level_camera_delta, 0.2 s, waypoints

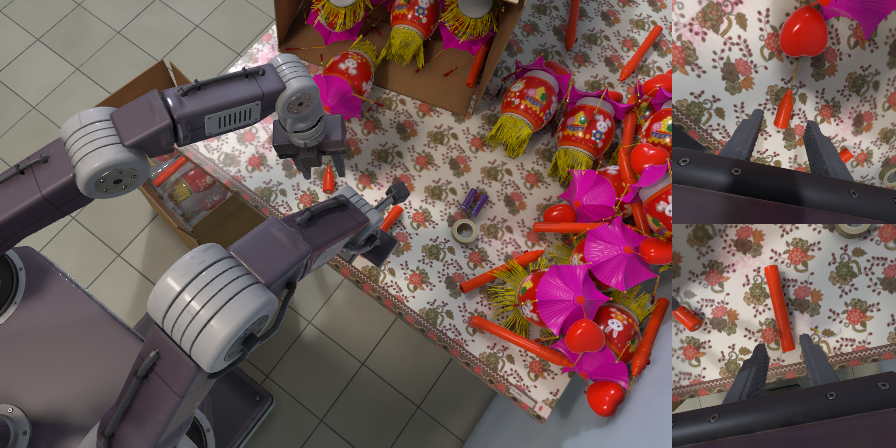R 79 932 315, 15 97 21, 80 0 -61, 39. L 8 930 451, 19 98 0, 98 -19 0, 50. Camera 1742, 3 94 35, 100 -3 0

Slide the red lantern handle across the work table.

R505520503500500500499 L505522499500502499485
